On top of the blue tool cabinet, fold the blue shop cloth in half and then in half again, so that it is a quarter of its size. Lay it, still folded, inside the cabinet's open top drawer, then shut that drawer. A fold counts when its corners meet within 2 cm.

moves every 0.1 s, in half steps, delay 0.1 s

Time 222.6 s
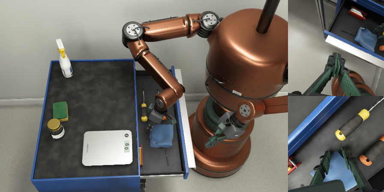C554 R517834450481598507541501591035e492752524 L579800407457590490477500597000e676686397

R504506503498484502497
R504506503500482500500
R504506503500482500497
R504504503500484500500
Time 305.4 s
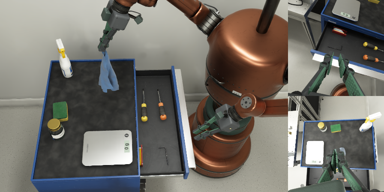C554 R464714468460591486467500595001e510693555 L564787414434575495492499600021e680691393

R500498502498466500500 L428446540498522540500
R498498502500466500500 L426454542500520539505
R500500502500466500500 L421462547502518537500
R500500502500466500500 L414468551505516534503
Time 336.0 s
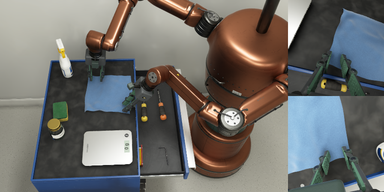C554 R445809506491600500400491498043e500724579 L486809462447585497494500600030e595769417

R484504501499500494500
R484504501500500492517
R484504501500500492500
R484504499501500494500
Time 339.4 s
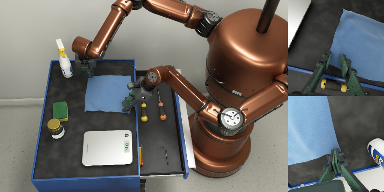C554 R436810511500598521400500499000e495725563 L485809463447585497494500600030e595769417

R492500500
R488498500
R487498501
R487498501
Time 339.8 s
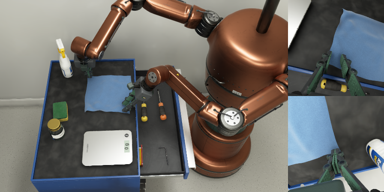C554 R435810511500598521400500499000e495726562 L485809463447585497494500600030e595769417

R490500500
R492500500
R496498499
R498484500e503490496
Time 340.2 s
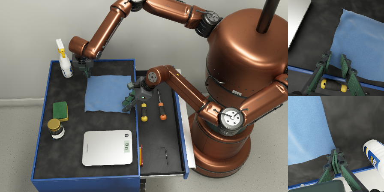C554 R433810511500598521400500499000e494726560 L485809463447585497494500600030e595769417

R500470498e504486499
R501454494498500500500e506480499
R501450484496500501500
R504458454492500500500
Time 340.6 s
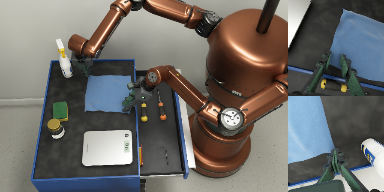C554 R433806511500598520400500498000e495724560 L485809463447585497495500600030e595769417

R505476419490500500500
R508490393488500500500
R508500383488500500500
R508504381488500500500
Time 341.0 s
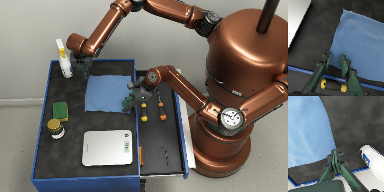C554 R434801500500599515400500498000e495723555 L485809463447585497494500600030e595769417

R509504379487500501500e494508421
R509506379487500501500e497508418
R509504379487500501500e500510414
R508504383487500501500e501516416
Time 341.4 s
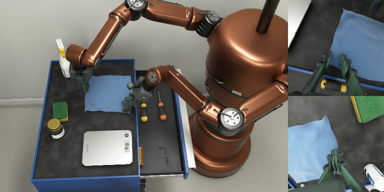C554 R435801479500600508400500499000e494725541 L485809463447585497494500600030e595769417

R506508391488500500500e506520422
R507520418 Le503496496
R505532448494500501500
R505534477
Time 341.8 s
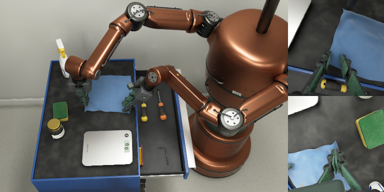C554 R437803460501600502400501499000e495728527 L485809463447585497495500600030e595769417

R505530495 L502502500
R506524501
R507518504
R505512503
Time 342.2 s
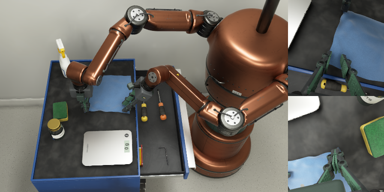C554 R438809458500600500400500499000e495730526 L485809462447585497494500600030e595768417

hold
R500502500
R498500500
R494500499
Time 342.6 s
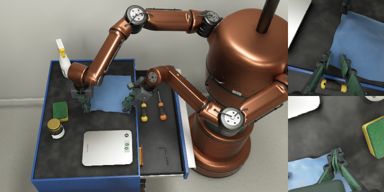C554 R438810458500600500400500499000e494731527 L485809462447585497494500600030e595768417

R488500498
R484500497
R482500496
R482500496
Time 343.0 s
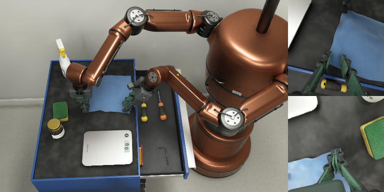C554 R436810458500600500400500499000e494732525 L485809462447585497494500600030e595769417

R484498497
R490498498
R494496499
R498484500
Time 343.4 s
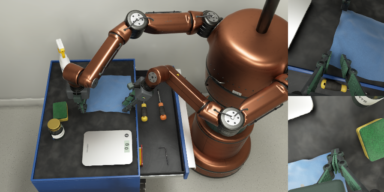C554 R434810457501600500400501499000e495734521 L485809462447585497494500600030e595768417

R498472500500504502510
R500468500497528505507 L501494496
R500474500492556507509 L501486494
R500482500490576508500e500466539 L502476492e500496498
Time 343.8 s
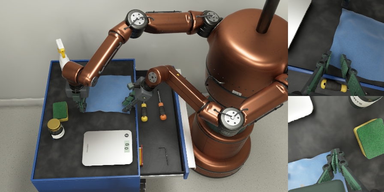C554 R433807457499600500400499503003e495732522 L485809462447585497495500600030e595768417

R500484500488582510509 L502470492e501484494
R502484500490584510500 L502470490
R502484500490584510505 L500468490
R502484500490586510500 L502474492
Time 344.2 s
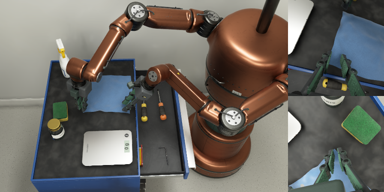C554 R433804457492600495412495548013e495726529 L486805461447585497494500600030e595766416

R500484500488586510505 L502478492
R502484502488586510500e507470514 L501486494
R504488503488584510505
R505490507490584510500
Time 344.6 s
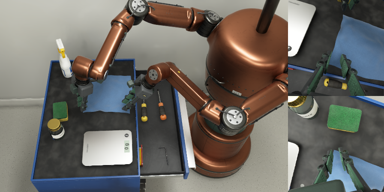C554 R433802457484599495447496585021e496722532 L486801460447585497495500600030e595764415

R504492509490580510500
R505494507492558507500
hold
hold
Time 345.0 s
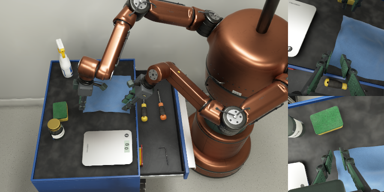C554 R433800458476597498491500600026e497718534 L486801459447585497495500600030e595764415

hold
hold
R506512501501502494500 L502510500500502490500
R510526502500504488500 L504522499500506480497
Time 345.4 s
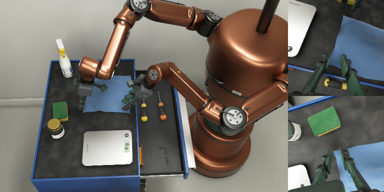C554 R434800458476597499495500600026e497718534 L486801459447585497495500600030e595764415

R512538502501506484500 L502532498500508471500
R511540504500508482500e496520479 L502534498500510471500
R511536504501506484500 L504528501499508477500
R508526502500504490500 L506522499499504485500
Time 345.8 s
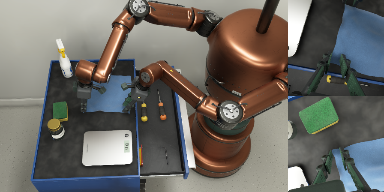C554 R435806459486599500499500600026e496721531 L486806459461592500499500600027e592761420

R506520499 L504516499
R502516500 L502514498
R502510500 L500510500
L500504500500500500500
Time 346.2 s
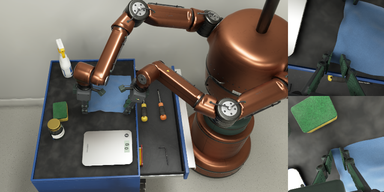C554 R436810459489599500500500600025e496723529 L486809459465594500500500600027e590761423

hold
hold
R500506500 L500506500
R500508500500500498496 L502506502500500500495
R500508502
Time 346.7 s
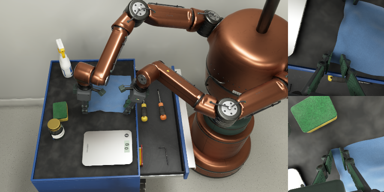C554 R436810459489599500500500600025e496724529 L486809459465594500500500600027e590761423

R501508504500500500492 L501508504500500500490
R501508504 L499506504
R501508504500500500495 L501506506502500498494
R501508506 L500506508
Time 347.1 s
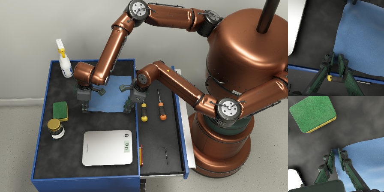C554 R436810460489599501500499600016e496724529 L486810459465594500500501600014e590761423

R501508506500500500493 L500506508502500500494
R500508508500500500493 L500506508500500500494
R500508510498500500495 L500506510
R500506510 L500504508500500500495
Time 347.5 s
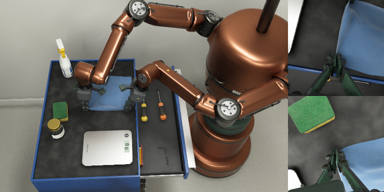C554 R436811461489599501500499600002e495724530 L486810461465594500500500600003e590762423

R500506510500500500500 L500504508
hold
R500502508 L501502506
R500488512 L500486512
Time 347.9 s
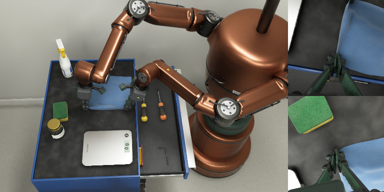C554 R436811462489599500500500600002e495723532 L486810462465594500500500600002e590762424

R500470520 L500468520
R501450527 L500448529
R501436533 L505438536
R503436546e509466545 L504438548
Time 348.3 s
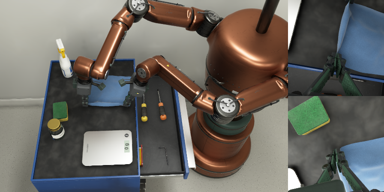C554 R436805465489599500500500600002e495721535 L486805465465594500501500600002e589759426

R500440557 L503442562
R501452574 L503452576e480460547
R501462582 L505462585
R502476578 L504476580
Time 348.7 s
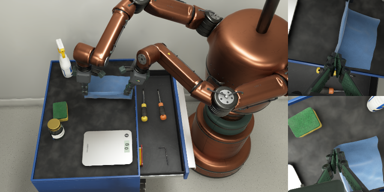C554 R436796475489599500500500600002e497716544 L486795476466594500501500600002e586753431

R502488568 L504488568
R502496541 L503496544
hold
hold
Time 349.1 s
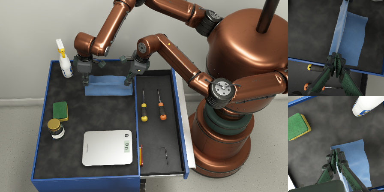C554 R436794486489599500500500600002e498715556 L487793487465594500500500600002e583750439

hold
hold
R501508523 L504508521
R503516544 L506516540
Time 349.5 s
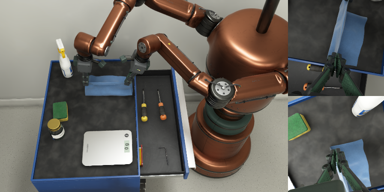C554 R436794486489599500500500600002e498715556 L487793487465594500500500600002e583750439

R505526564 L508528561
R506532569498500498500 L508532569
R505534562 L508536561
R504534550 L506536548500500500500
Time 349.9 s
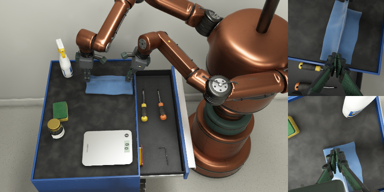C554 R436798497490599500500500600002e498717564 L488798497466594500500500600002e582752444

R502536537 L504538538
R502538531 L503536533
R503538527 L504536529
R501532525500502502524e503504515 L503534523500500500524
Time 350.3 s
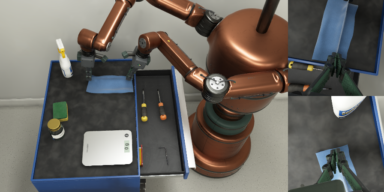C554 R437805503490600500500500600002e499719570 L488804504466594500500500600002e581756449

R501522516 L503524517
R503510507500500500500
hold
hold
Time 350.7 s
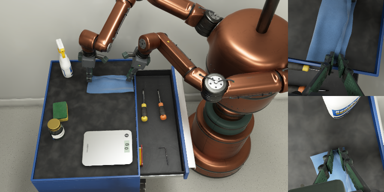C554 R437809506490599500501500600023e499720572 L488808507466594500500500600018e581758452

hold
R500494500 L502494498
R500474500 L502474498
R500452498500500500494 L501452496500500500494
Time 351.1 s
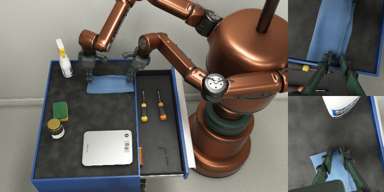C554 R437808506490599500500500600026e499720572 L488808507466594500501500600026e581758452

R500452488 L500452488
R501468474500500500489 L501468476500500500488e502478482
R501494455 L501494457
R499510445502500500497 L499510445502500500500
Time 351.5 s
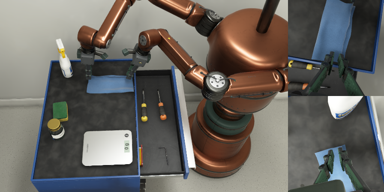C554 R437801504490599500500500600014e500718572 L488801504466594500500500600014e581754451

R500524451510500500500 L500524451511500498500
R501532467518500502500 L501532467518500500500
R501536484516500501500 L501536484516500499500
R501534494 L501534494
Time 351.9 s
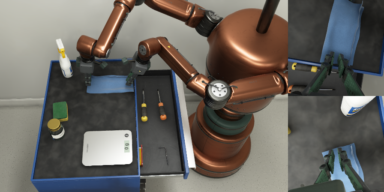C554 R436806496490599506500494600013e497718562 L488805497466594506500494600014e582757443

R502524500 L500522498
R502512502500500500510 L502512502500500500510
R501504504e502496500 L501506504
R502500509500500500520e503494505 L502502509500500500520
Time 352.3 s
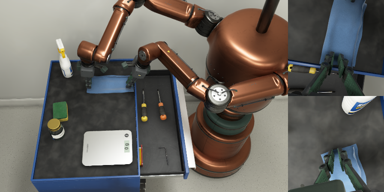C554 R437810496490599509501491600017e496720558 L488809497466594508501491600017e583761440

R501500515 L501500513
R501500516500500500517 L501502515500500500519
R501502516498500500500 L501502515498500500500
R501504516496500499518 L501504516496500499518
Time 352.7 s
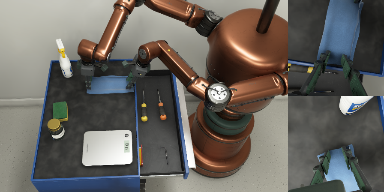C554 R437809498490599508501492600042e497719560 L488809499466594508501491600042e583761442

R501504516494500501500 L501504516494500499500
R500506518492500500517 L500506518492500500517
R500506518 L501506516
R501506516494500499500 L501506516494500501500
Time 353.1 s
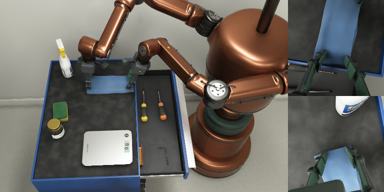C554 R437810501490599505501496600063e497719564 L488809502466594505501495600064e582760445

R501506513494500501500 L501506513494500501500
R502506509492500500500 L500506508492500500500
R501490506 L501492504
R502474502498500500490 L500474502498500500490
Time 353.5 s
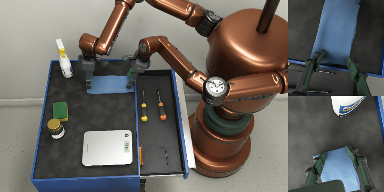C554 R437810503489599500501500600067e498720569 L488810503466594500501500600068e581759448

R500462498500500500490 L500462500502500500490
R502458498502500500490 L502458498502500500472
R502460500502500500478 L504460501
R502464500500500500469 L502464500500500500473
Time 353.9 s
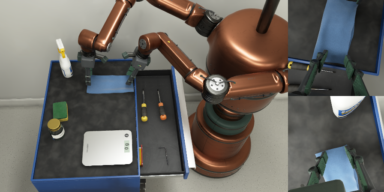C554 R437804503489599500501500600055e499719571 L488804504466594501501500600049e581757449

R500466500 L500466500
R502468500 L500468500
R502476500 L500478500
hold
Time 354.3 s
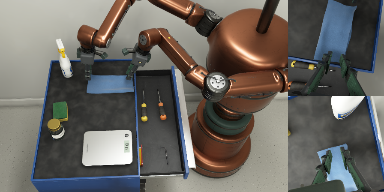C554 R437799503489599500501501600026e500718572 L488798504466594500501500600026e581753450

hold
L502498500
hold
hold
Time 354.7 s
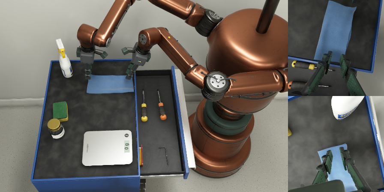C554 R437798503490599500501500600026e500718572 L488798504466594500501500600026e581753450

R501500496502470498503e500496492 L506478493500498500500e501482494
R499502496503438496504 L512458484500498500496
R499502494503416495500 L529448461500496502500
R501504494504410493500 L548454436500494502495
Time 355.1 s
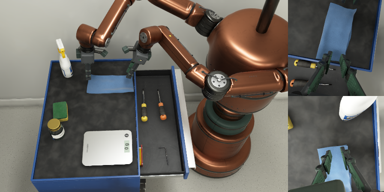C554 R436798502491600499479499598029e500717571 L489793502465594500500500600024e581751449

R499504494503410495500 L565466415500494502500
R499504494503408495503e493504484 L573476403500494502500
R499504494503408495500 L578484400500494500500
R501504496503408495500 L580488400500494500496e550516388
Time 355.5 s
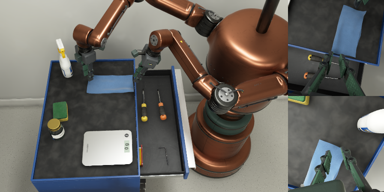C554 R436799502496600497432499573033e499719569 L500787489463593499496500600021e585751433

R501504496503408495500 L582494401500492500500e555516393
R500504498503410495503 L582500401500492500497
R501504496503414495500 L584504403500494500500
R501506496503422495500 L586510403498494500500
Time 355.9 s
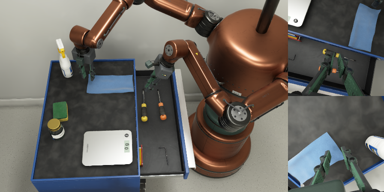C554 R436800501501600498404501527036e498720566 L514786472462592497492500600015e595754413

R499514496503448496500 L587514406498494500500e576522412
R498520498 L589518406498492500496e589498406
R500516498500492500500 L591520409500494500500e596494410
L590520411500494500500e599502416
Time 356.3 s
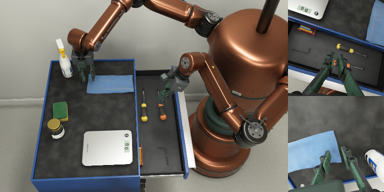C554 R436802500503600500400503498036e496722563 L529788456460592495488500599011e608758398

Re502496500 L590522411500494500500
L588522410500494500500
L588522410500492500500
L590520411500492500496
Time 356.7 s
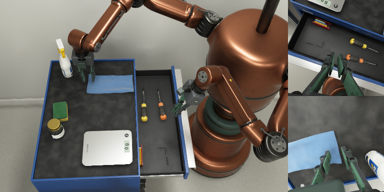C554 R436803500503600500400503498036e496722563 L544792441459591494485500599011e627760384

L590520411
L588520410500494500490
L588522410500494500500
L588522410498492500500
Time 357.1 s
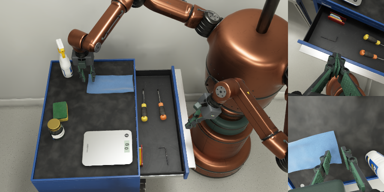C554 R436803500503600500400503498036e496722563 L560795426459591493481499598000e648764375

L585520414498494502500
L578518420498494502500
L562514437
L546510454500496500500e571512503
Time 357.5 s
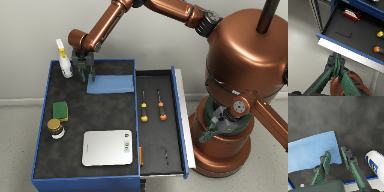C554 R436803500503600500400503498036e496722563 L574799411458590490478500597000e672766372

L526506475e536516503
hold
hold
hold
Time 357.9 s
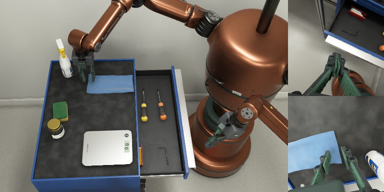C554 R436803500503600500400503498036e496722563 L579800407458590490477500597000e681768372

hold
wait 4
R504514501
R506528499500500498500
R508534502
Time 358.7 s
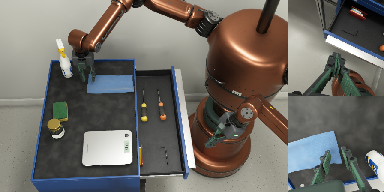C554 R436803500503600500400503498036e496722563 L579800407458590490476500597000e681768372

R506530501500498498500
R504524501
R502518500
R502512500
